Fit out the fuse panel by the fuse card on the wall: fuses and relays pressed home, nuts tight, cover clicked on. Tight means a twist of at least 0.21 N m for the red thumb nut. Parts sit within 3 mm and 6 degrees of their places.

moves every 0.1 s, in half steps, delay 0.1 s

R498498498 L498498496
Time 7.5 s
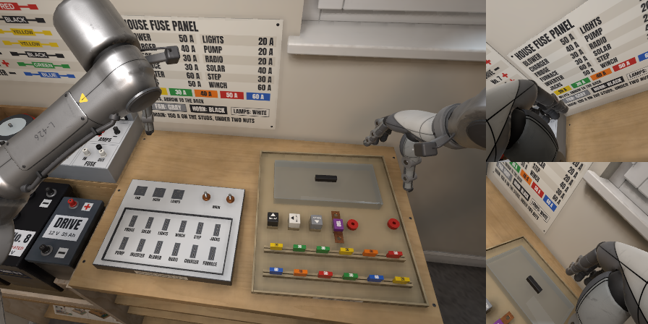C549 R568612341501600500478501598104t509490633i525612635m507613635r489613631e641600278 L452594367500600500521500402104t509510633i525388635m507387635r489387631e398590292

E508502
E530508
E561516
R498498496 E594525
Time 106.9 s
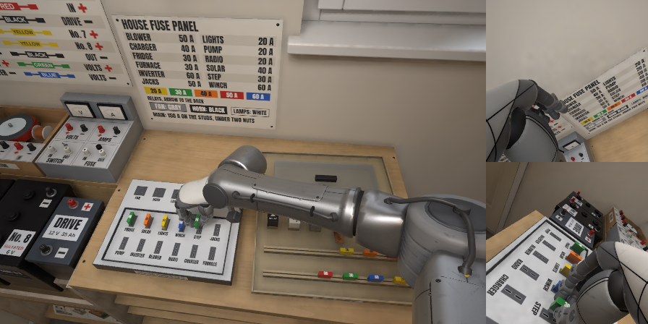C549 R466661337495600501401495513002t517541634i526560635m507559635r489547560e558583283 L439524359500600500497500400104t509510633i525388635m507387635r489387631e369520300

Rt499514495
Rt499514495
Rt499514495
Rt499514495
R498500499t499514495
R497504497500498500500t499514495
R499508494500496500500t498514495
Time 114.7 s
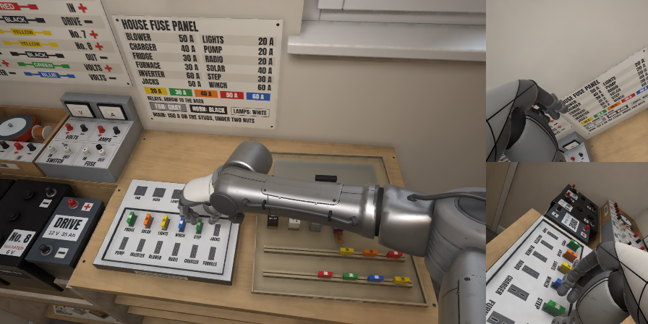C549 R472654335500600501403500523026t515529634i525572636m507572635r489544571e565577281 L439524359500600500497500400104t509510633i525388635m507387635r489387631e369520300

R554498476500532498500
R552498477500534500500
R552500479500534500500
R553500480500536500500
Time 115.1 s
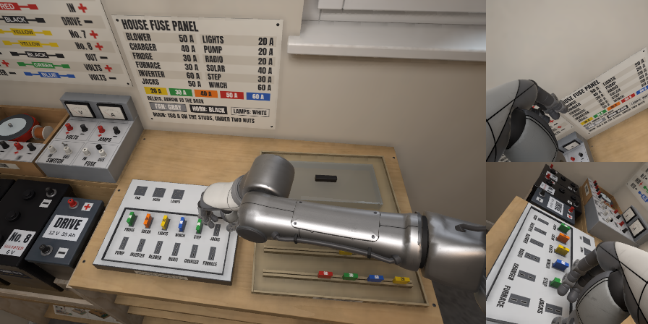C549 R483653330501600500411501545027t515529634i525572636m507572635r489544571e576580271 L439524359500600500497500400104t509510633i525388635m507387635r489387631e369520300

R552500479500536500500
R551500475500536500500
R553500474500536500500
R554502476500538500500
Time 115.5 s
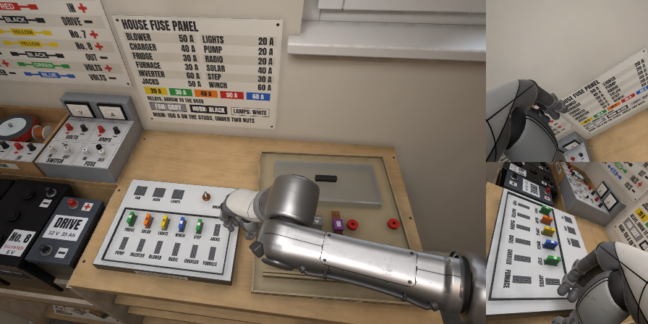C549 R495653326501600500426501567027t515529634i525572636m507572635r489544571e584584258 L439524359500600500497500400104t509510633i525388635m507387635r489387631e369520300

R554502476500538498500
R550502477500536498500
R550500477501536498500
R549500475502536500500
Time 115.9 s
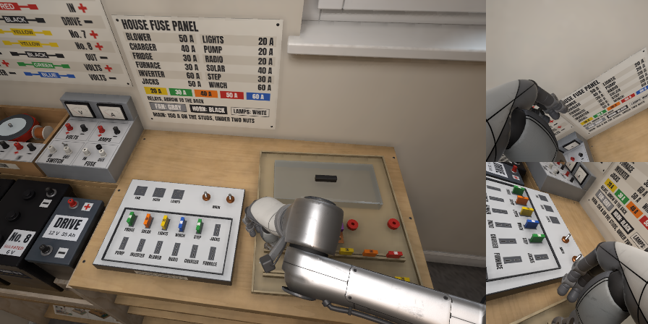C549 R506653322501600499447501585027t515529634i525572636m507572635r489544571e590588246 L440524359500600500497500400104t509510633i525388635m507387635r489387631e369520300

R547500476500534500500e515504461
R548502478500532498500
R546502478500530498500
R546502478500528498500
